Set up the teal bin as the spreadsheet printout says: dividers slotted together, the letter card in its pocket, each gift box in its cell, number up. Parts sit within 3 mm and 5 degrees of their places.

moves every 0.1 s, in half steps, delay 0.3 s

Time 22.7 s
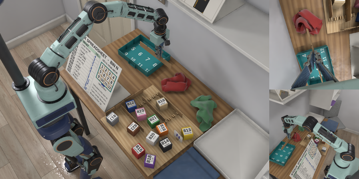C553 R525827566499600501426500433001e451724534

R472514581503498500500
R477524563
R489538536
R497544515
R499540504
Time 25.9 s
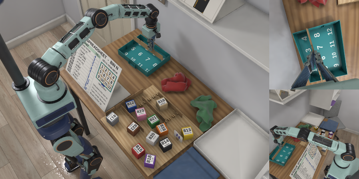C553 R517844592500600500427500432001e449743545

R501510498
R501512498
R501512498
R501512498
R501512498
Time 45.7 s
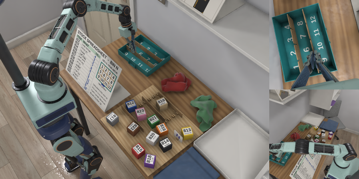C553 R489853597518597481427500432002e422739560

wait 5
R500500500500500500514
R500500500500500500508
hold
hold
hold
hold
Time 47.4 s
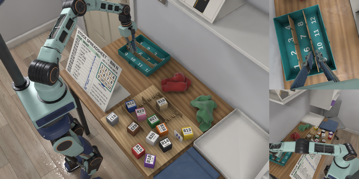C553 R489849597518597481427500432014e422735559

R515458442502502504500
R519480418504502505500
R523492403504502505500
R521494402504502505500
R522494400504504505500
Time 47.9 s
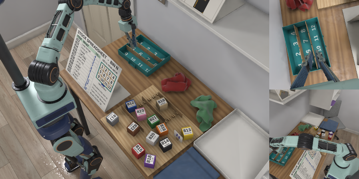C553 R491836588516597483426500432014e422721552

R525494400504504505500
R524494401504502505500
R519496401504502505500
R519498401505502503500
R522498400505502503500
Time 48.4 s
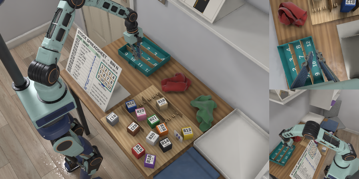C553 R498834561511599487425500434014e430709540

R522498405504502505500
R522498405504504505500
R523498403505504506500
R523498403505502506500
R524496401505502503500
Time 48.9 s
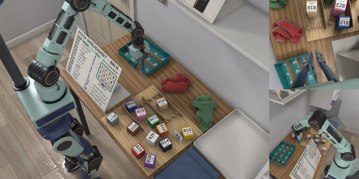C553 R504834534507599492424500436014e439702525

R524496404505502503500
R524496404505502503500
R523496406505502503500
R519500415505502503500
R516508426504502505500
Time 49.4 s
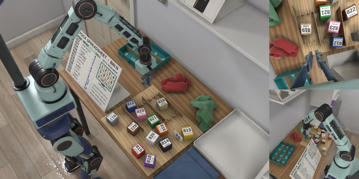C553 R510833508503600497422500437014e448700508

R512526452
R506538477
R501536496
R500528500
hold
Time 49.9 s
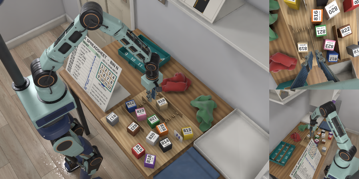C553 R515836489499600500421499438014e456703498

R500504500
hold
hold
hold
hold
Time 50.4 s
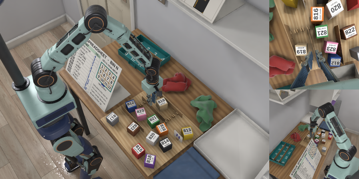C553 R515841489499600500421499438014e458705499

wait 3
R500510500
R499520502
R500526500
R500526500501502498500
R498524499
R498522499500500500500
R500520500
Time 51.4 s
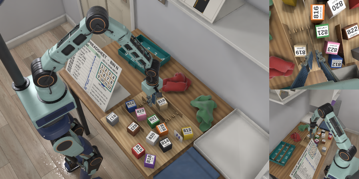C553 R515845489499600500421499438014e460708499

R502518501
R502510501
R500504500
hold
hold
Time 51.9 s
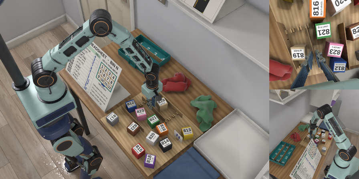C553 R515851489499600500421500439014e462711499

R500500500500500500486
hold
hold
hold
hold
hold
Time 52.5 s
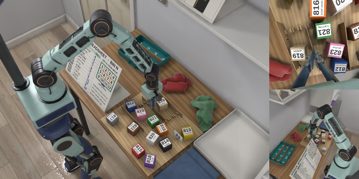C553 R515851489500600500421500439002e462711498

hold
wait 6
R501490498
R501476498
R501460498
R498448499
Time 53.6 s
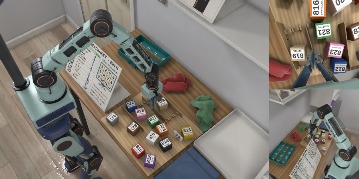C553 R515851489499600500421500439002e462711498

R496440502
R497438505500498500500
R497444525500488500500
R496454546499478502500
R496472561499470502500
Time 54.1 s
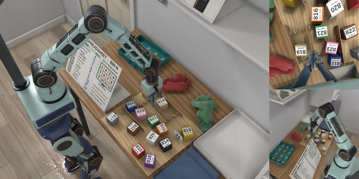C553 R514838489500600500421500439002e455702498

R494490570500468500500
R495498573500466500500
R494500574500464500500
R492502573502466501500
R493502571502466501500
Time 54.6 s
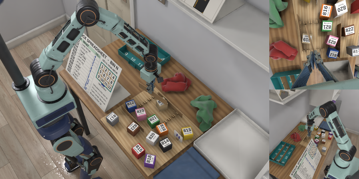C553 R513829503500600500438500421002e449699504

R492500573500466500500
R492500576501464498500
R491502575501466498500
R491502575500466500500
R491502577500466500500
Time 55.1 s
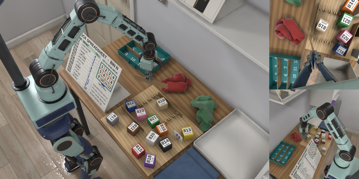C553 R511829524500600500467500405002e448700510

R491502575500466500500
R491500575502466501500
R492500573502466501500
R494500574501466498500
R494500574501464498500
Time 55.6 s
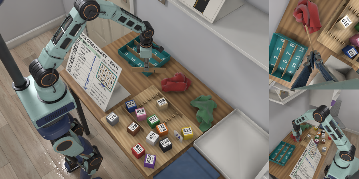C553 R508830544500600500500500400002e447704517

R493500571500464500500
R493500571500466500500
R492500573501466498500
R492500570501466498500
R493500571500466500500
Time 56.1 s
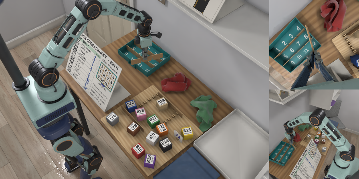C553 R506830564499600499533500406002e448710524

R493504571502466501500
R494512567500470500500
R496520554501476498500
R497532532501486498500
R500540510503494500500
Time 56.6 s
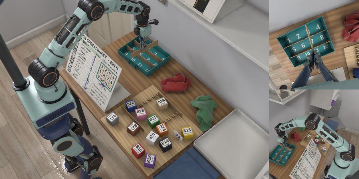C553 R505830583500600499561500421002e449719532

R502536501
R500526500
R499512502
hold
hold
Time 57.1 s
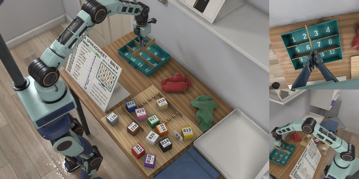C553 R504839589500600500568500427002e451725535

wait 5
R500502500
hold
R500504497
R500506497
R500508497
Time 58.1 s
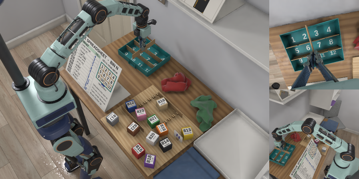C553 R504840589500600500568500427002e451725535

R498510499
R500510500
R500510500
R500510500
R501510498
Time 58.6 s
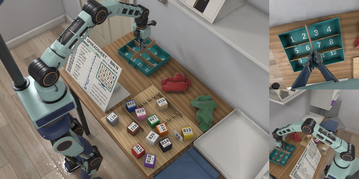C553 R504842589500600500568500427002e451726536

R501510498
R500510500
R499510502
R499510502
R500510500
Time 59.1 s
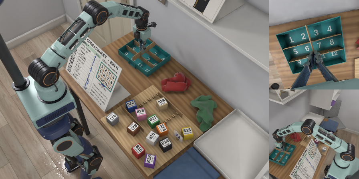C553 R504845589500600500568500427002e452728536

R500510500
R500510500
R498510499
R498510499
R498512499
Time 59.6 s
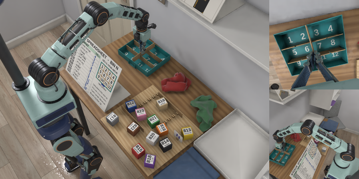C553 R504848589500600500568500427002e452730537

R500512500497500500500
R500512500
R501512498
R501512498
R498510499
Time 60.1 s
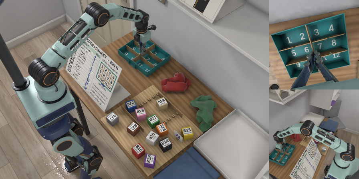C553 R504850589500600499568500427002e452732538

R498508499
R500500500
hold
hold
hold
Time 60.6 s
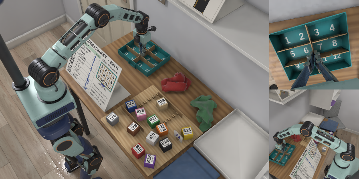C553 R504852589500600499568499427001e453733538

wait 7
R500500500500500500514
R500500500500500500508
hold
hold
hold
hold
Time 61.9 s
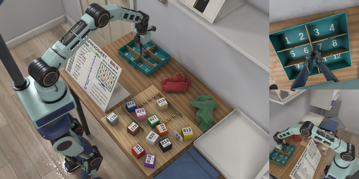C553 R504852589500600499568499427014e453733538

R500490500
R500476500
R499460502
R498448499500502500500
R501436491500506500500
R505434479500512500500
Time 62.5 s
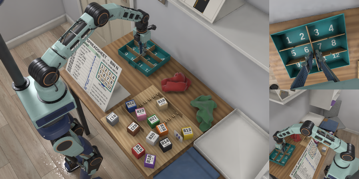C553 R504848589500600499568499427014e452730537

R512456462500522500500
R517480448499530502500
R519494442499534502500
R518498441500536500500
R516498440500534500500
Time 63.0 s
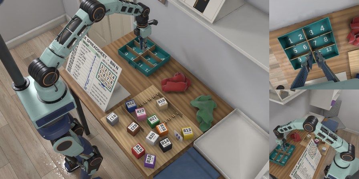C553 R506835581500600499556499417014e450719532

R517498438500534500500
R518498437500536500500
R517498438499534502500
R519500440499534502500
R521500439500536500500
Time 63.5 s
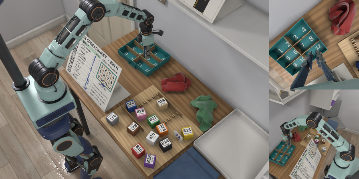C553 R511834564500600500524500403014e451713525

R520498441500534500500
R519498440500534500500
R520498441500534500500
R519498442500534500500
R520498438498536499500
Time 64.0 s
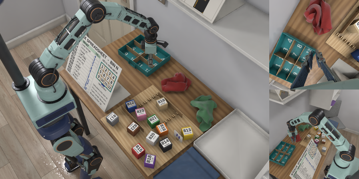C553 R516834548500600500491500400014e452711519

R519498442500536500500
R519496442499534502500
R519498440499534502500
R517500438500536500500
R517500438500536500500
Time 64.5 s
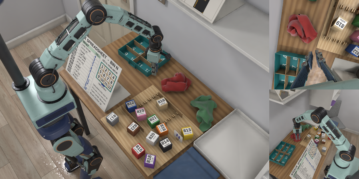C553 R521833532499600500459500409014e454709514

R518498441498534499500
R516498443500534500500
R515500444500532500500
R513506451500528500500
R509524470498518499500
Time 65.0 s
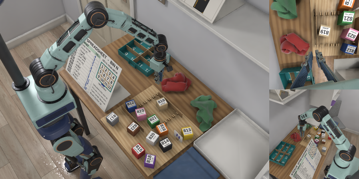C553 R526832516499600500431500427014e457709509

R505538486498508499500
R502538497
R502528497
R501514498500500500500
hold
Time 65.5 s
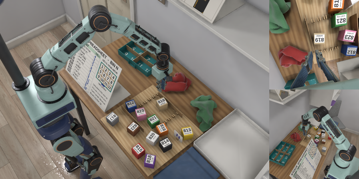C553 R528839508500600500421500438014e461713508

hold
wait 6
R500510500
R501520498
R501524498
R501522498
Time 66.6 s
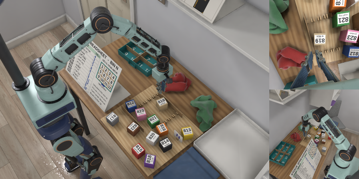C553 R529841508500600500421500438014e462715508

R500522500
R502522501
R500520500
R500518500
R500510500
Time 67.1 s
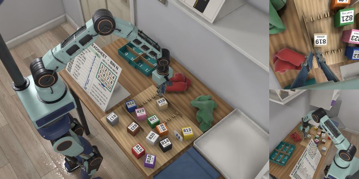C553 R529847508499600500421499438014e464719508

hold
hold
R500500500500500500486
hold
hold
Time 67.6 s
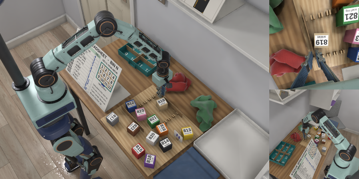C553 R529850508499600500421500438014e465720508

hold
hold
hold
hold
hold
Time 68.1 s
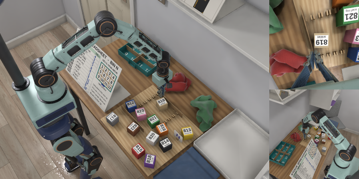C553 R529850508499600500421500438002e465720508

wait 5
R500490500
R501478498
R501460498
R500448500
R499440502
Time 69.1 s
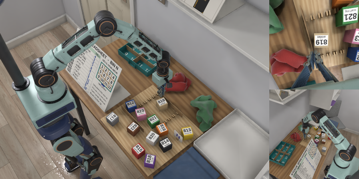C553 R529848508500600500421500438002e464719508

R499438504500498500500
R489444519500488500500
R478454538500478500500
R470474552499472502500
R465492556499466502500
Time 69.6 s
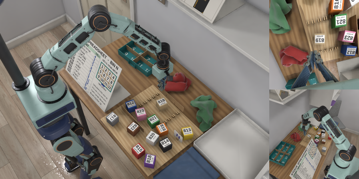C553 R528833509500600500424500435002e458709507

R465500559500464500500
R466500562500466500500
R466500562500466500500
R466502562502466501500
R466500562502466501500
